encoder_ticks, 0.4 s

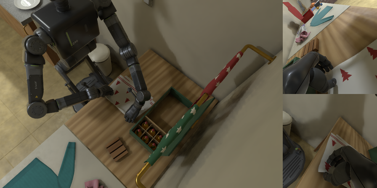R joints 38 42 -83 110 61 -42 -28, 265 -51 783, 0 1 -100, 0 100 1, 27, tips 15 26 125, 21 68 125, 4 68 126, -12 68 122, -27 70 110. L joints 48 -3 -47 38 67 -63 -72, 510 -50 783, 0 0 -100, -1 100 0, 26, tips 15 -26 124, 21 -67 125, 4 -67 125, -12 -68 122, -28 -70 109. Torso joints 381. Base. Camera 778 -359 2052, -23 35 -91, 74 67 7
2480,2523,1103,3294,2739,1564,1724,27,15,26,125,21,68,125,4,68,126,-12,68,122,-27,70,110,2597,2014,1518,2479,2814,1332,1231,26,15,-26,124,21,-67,125,4,-67,125,-12,-68,122,-28,-70,109,381,0,0,2048

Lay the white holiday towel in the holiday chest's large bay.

2481,2525,1104,3300,2737,1561,1729,36,15,21,125,21,72,125,4,72,126,-12,73,122,-27,75,109,2608,2028,1471,2490,2856,1343,1246,36,15,-21,124,21,-72,125,4,-72,125,-12,-73,122,-28,-75,109,381,0,0,2048
